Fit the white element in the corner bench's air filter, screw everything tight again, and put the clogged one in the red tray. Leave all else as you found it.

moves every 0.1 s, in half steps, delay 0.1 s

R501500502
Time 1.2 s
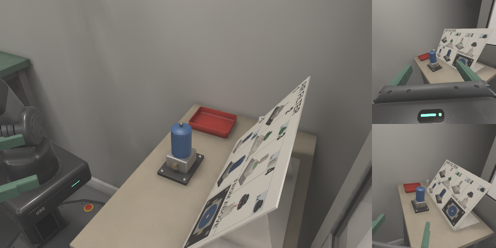C536 R432579333581511557557503418110e380513372

R510500510494502506500
R526500522486504512469
R543502536475504521500
R557504544467506528500
R564502549462508530500
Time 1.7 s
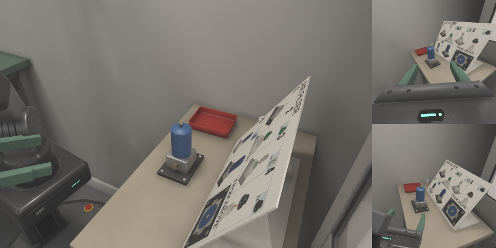C536 R440580339580531552555498416079e381509386

R565500551460508531500
R564500549460508534500
R563500547460510534500
R563498547459510532500
R560496546460508531500
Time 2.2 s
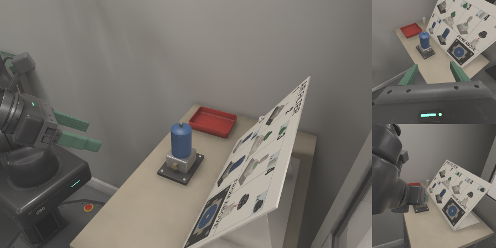C536 R458580352568568528552483416079e371508410

R561496544460508531500
R563496543460508531500
R569492549462508530500
R572492556469506531500
R579494563482502533500
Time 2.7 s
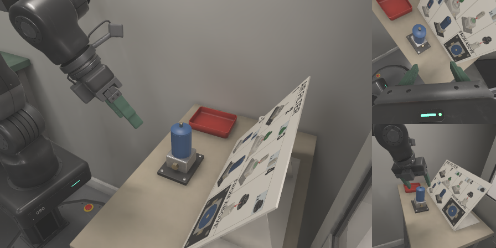C536 R477578367542591496554471421079e367508406

R586494571495498532500
R588498575501496531500
R582502573503496530500
R565512558505496525500
R541520537503498517500
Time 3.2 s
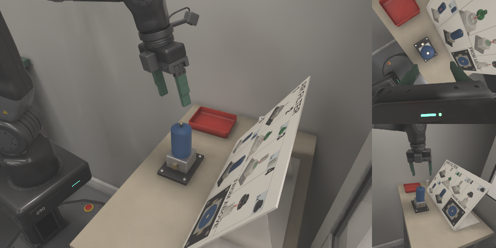C536 R498580384516599497562488423079e396510403

R519518517502500508500
hold
hold
hold
hold
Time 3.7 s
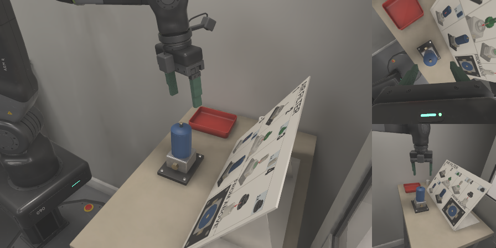C536 R499581386514599498562489423079e401511403

hold
R497498499
hold
R497498499
R497498499
hold
R497504499501502502500
R493528499504514507500
R490556499504530511500
R488584500505546518500
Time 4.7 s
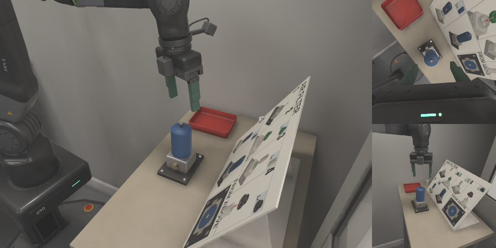C536 R498587385509600498554494416079e403511403

R487602501506552519500
R491602500502536512500
R496590500
R497566499500502500500
R497542499
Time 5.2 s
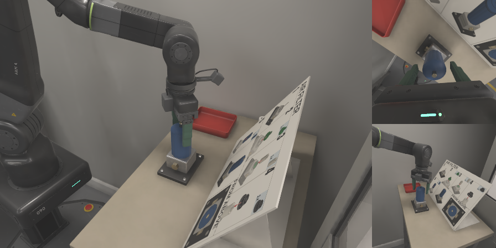C536 R497613386499600500531500405079e414515403

R497520499
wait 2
R497498499500500500460
R497498499500500500460
R498498501500500500460
hold
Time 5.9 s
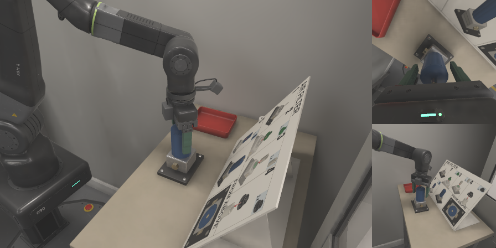C536 R497614386500600500531500405078e415515403

R497498499500500500460
R497498499500500500460
R497498499500500500490
R497498499500468500490
R498498501500422500490
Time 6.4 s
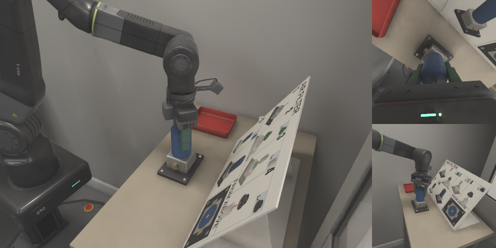C536 R497614386500600500546500411053e415515403

R498498501500390500500
R497498499500380500500
R497498499500380500500
R497498499500380500500
R497498499500380500500
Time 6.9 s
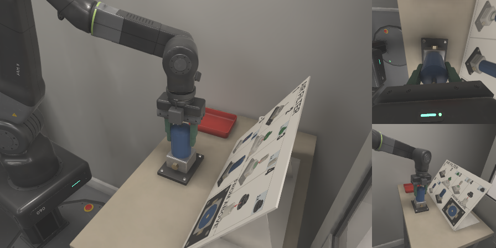C536 R497614386500600499600500500053e415515403

R497498499500380500500
R497498499500380500500
R498498501500380500500
R498498501501382502500
R498498501500382500500
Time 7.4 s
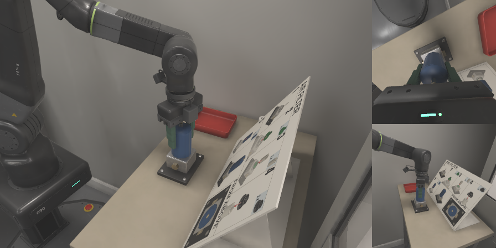C536 R497614386500600500555500584053e415515403

R498498501500380500500
R498498501500380500500
R498498501500380500500
R498498501500380500500
R498498501500380500500
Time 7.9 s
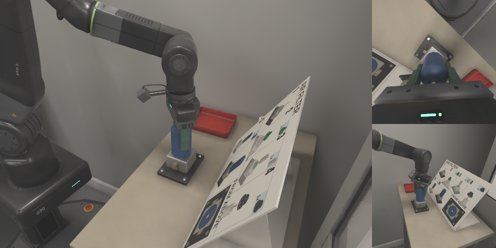C536 R497614385500600500450500587053e415515403

R498498501500380500500
R498498501500380500500
R498498501500380500500
R498498501500382500500
R498498501500382500500
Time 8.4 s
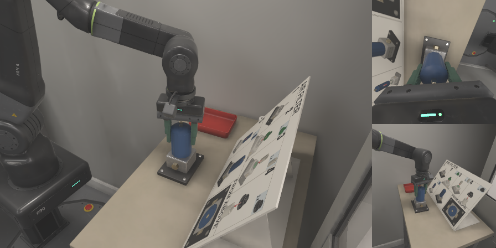C536 R497614385500600500400500495053e415515403

R498498501500380500500
R497498502500380500500
R497498502500380500500
R497498502500380500516
R497498502500410500500
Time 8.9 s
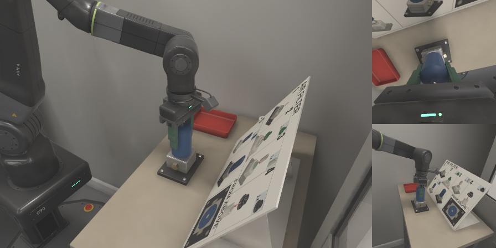C536 R497614385500600500460500409053e415515403

R497498502500458500500
hold
hold
R499498498500532500500
R499498498500580500500
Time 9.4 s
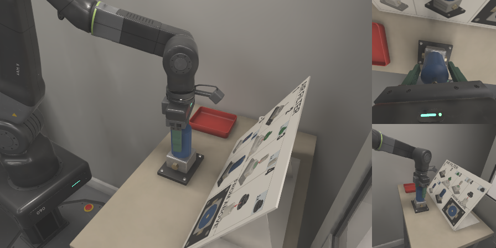C536 R497614386499600500462500408069e415515403

R497500499500610500500
R497500499499618498500
R497498499499620498500
R497498499500620500500
R497498499500620500500
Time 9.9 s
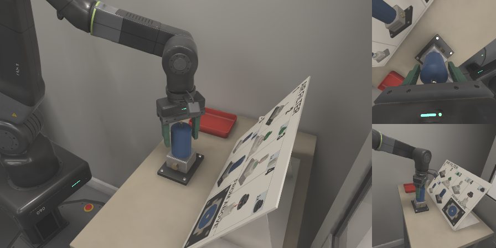C536 R497614386500600500402500481069e415515403

R498500501500620500500
R498498501500620500500
R497498499500620500500
R497498499500620500500
R497500499500620500500
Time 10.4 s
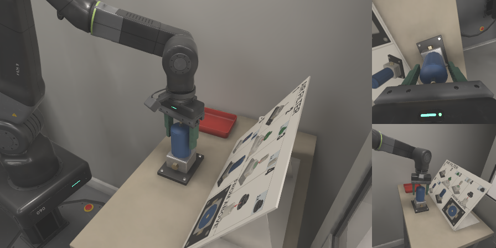C536 R497614386500600500448500585069e415515403

R500500500500620500500
R499498498500620500500
R497498499500620500500
R497498499500620500500
R498500501500620500500
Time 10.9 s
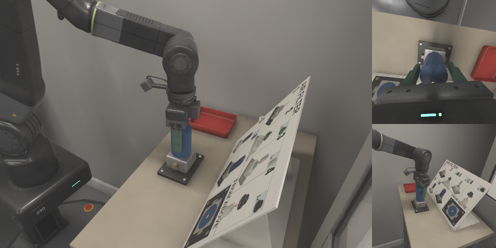C536 R497614386500600500553500585069e415515403

R498500501499620498500
R497498499499620498500
R497498499500620500500
R497498499502620499500
R497498499500620500500
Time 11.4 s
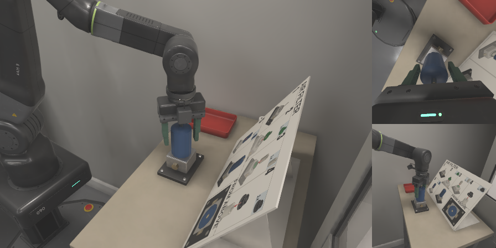C536 R497614386500600500600500501069e415515403

R497498499500620500500
R500500500500620500500
R498500501499620498500
R497498499499620498500
R497498499500590500500
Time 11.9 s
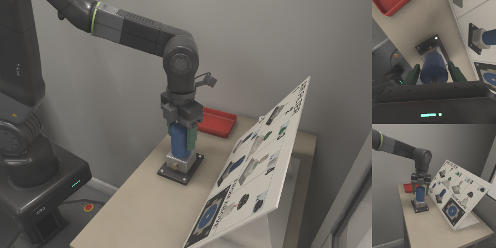C536 R497614386500600500538500407069e415515403

R497498499500542500500
hold
hold
R498498501500500500460
R498500501500500500460
R499500498500500500460
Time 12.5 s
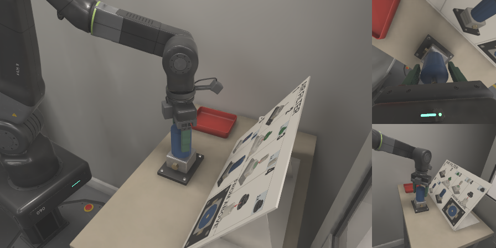C536 R497614386500600500528500404069e415515403

hold
R498498501500500500460
R498498501500500500490
R498498501500498500490
R498498501500468500490
R498498501500422500500
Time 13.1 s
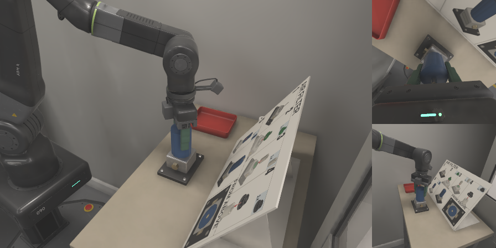C536 R497614386500600500531500405053e415515403

R498498501500390500500
R498498501500382500500
R498498501500380500500
R498498501500380500500
R498498501500380500500
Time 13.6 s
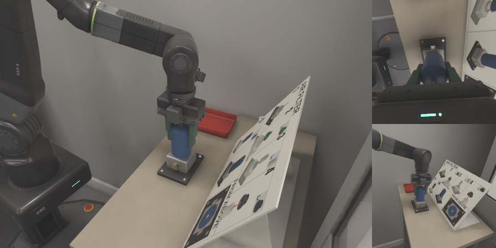C536 R497614386500600500599500486053e415515403

R498498501500380500500
R498498501500380500500
R498498501500380500500
R498498501500380500500
R498498501500380500500
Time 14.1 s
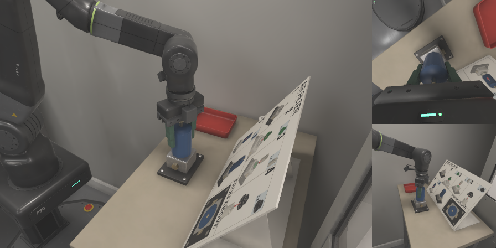C536 R497614386500600500556500583053e415515403

R498498501500380500500
R498498501500380500500
R498498501500380500500
R498498501500380500500
R498498501500380500500
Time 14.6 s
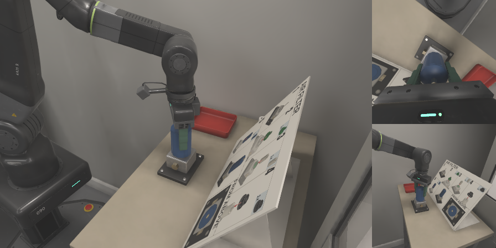C536 R497614386500600500452500587053e415515403

R498498501500380500500
R498498501500380500500
R498498501500380500500
R498498501500380500500
R498498501500380500500
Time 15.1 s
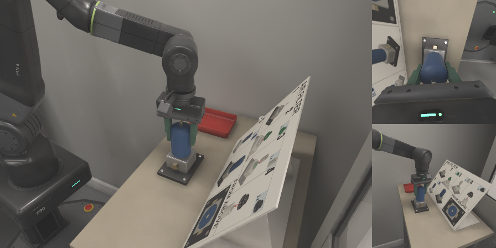C536 R497614385500600501400500507053e415515403

R498498501500380500500
R498498501500378500500
R498498501500378500500
R498498501500380500516
R498498501500412500500
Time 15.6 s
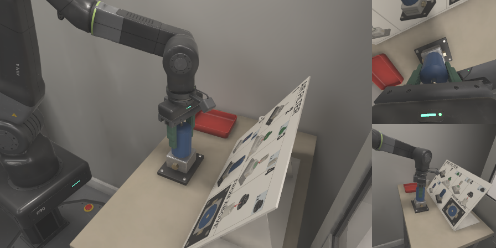C536 R497613386500600500450500413053e415515403

R498498501500458500500
hold
hold
hold
hold
R497498499500532500500
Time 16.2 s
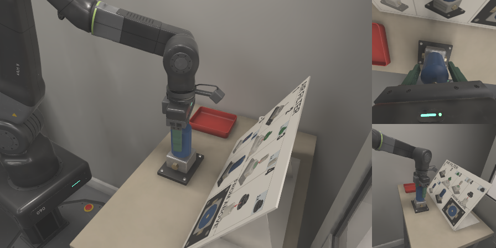C536 R497613386499600500477500403069e415515403

R497498499500578500500
R497498499499610498500
R497498499499620498500
R497498499500620500500
R497500499500620500500
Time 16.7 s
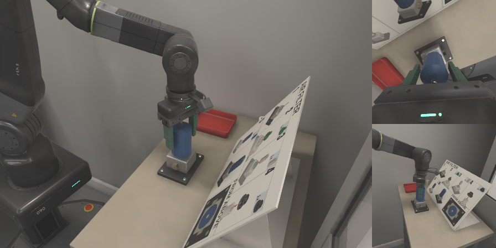C536 R497613386500600500413500450069e415515403

R498500501500620500500
R498498501500620500500
R497498499500620500500
R499498498500620500500
R499498498500620500500
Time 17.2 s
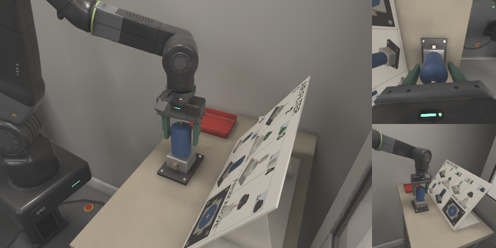C536 R497613386500600500423500564069e415515403

R498500501500620500500
R497500499500620500500
R497498499500620500500
R497498499500620500500
R498498501500620500500
